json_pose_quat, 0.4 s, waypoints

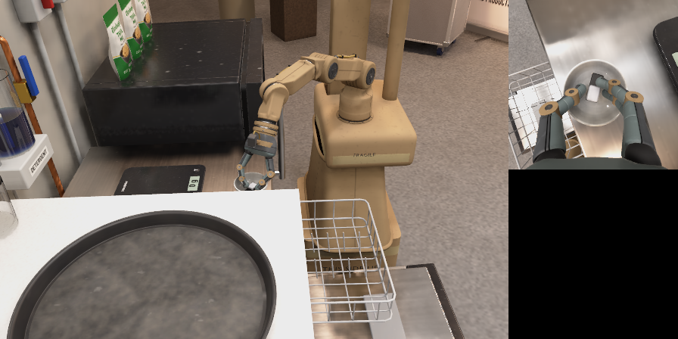R 513 -327 747, 54 -27 -80, -33 -94 10, 16, tips 0 -17 122, 10 10 122, -10 18 123. Camera 1398 -267 1413, -82 -5 -57, -2 100 -6
{"arm": {"position": [0.513, -0.327, 0.747], "rotation": [0.100, 0.937, -0.146, 0.301], "gripper": 0.016, "thumb": [0.000, -0.017, 0.122], "index": [0.010, 0.010, 0.122], "middle": [-0.010, 0.018, 0.123]}}

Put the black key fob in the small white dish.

{"arm": {"position": [0.513, -0.327, 0.746], "gripper": 0.025, "thumb": [0.000, -0.022, 0.122], "index": [0.010, 0.018, 0.123], "middle": [-0.010, 0.020, 0.123]}}
